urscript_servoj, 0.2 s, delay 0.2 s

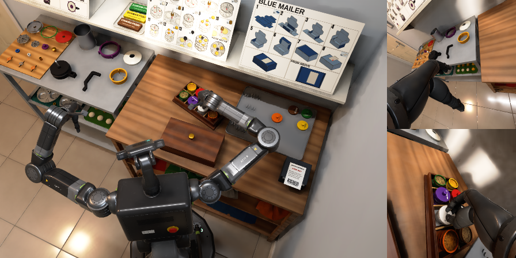R joints -47 120 68 108 77 -57 44, 582 -261 76, 5 1 -100, 98 17 6, 4, tips 15 36 124, 24 53 125, 6 56 125, -10 43 56, -22 41 51. L joints 98 58 -31 111 75 -115 38, 479 328 229, 0 0 -100, -100 0 0, 96, tips 15 12 123, 21 -106 124, 4 -106 125, -13 -107 122, -28 -104 102. Torso joints 128. Base. Camera -338 -150 1471, 49 -3 -87, -11 -99 -3
servoj([-0.8216, 2.0927, 1.1895, 1.8930, 1.3489, -0.9973, 0.7663]) # right
rq_move(245) # right
set_thumb([0.015, 0.036, 0.124]) # right
set_index([0.024, 0.053, 0.125]) # right
set_middle([0.006, 0.056, 0.125]) # right
set_ring([-0.010, 0.043, 0.056]) # right
set_little([-0.022, 0.041, 0.051]) # right
servoj([1.7088, 1.0123, -0.5360, 1.9291, 1.3142, -2.0154, 0.6573]) # left
rq_move(0) # left
set_thumb([0.015, 0.012, 0.123]) # left
set_index([0.021, -0.106, 0.124]) # left
set_middle([0.004, -0.106, 0.125]) # left
set_ring([-0.013, -0.107, 0.122]) # left
set_little([-0.028, -0.104, 0.102]) # left
set_torso([0.128])
set_base([0.000, 0.000, 0.0000])

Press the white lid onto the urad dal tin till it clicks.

servoj([-0.8298, 2.0885, 1.1846, 1.8983, 1.3390, -0.9831, 0.7744]) # right
rq_move(255) # right
set_thumb([0.015, 0.048, 0.120]) # right
set_index([0.023, 0.048, 0.123]) # right
set_middle([0.006, 0.049, 0.122]) # right
set_ring([-0.010, 0.043, 0.055]) # right
set_little([-0.021, 0.041, 0.051]) # right
servoj([1.7090, 1.0116, -0.5366, 1.9282, 1.3135, -2.0152, 0.6568]) # left
set_base([0.000, 0.000, -0.0003])
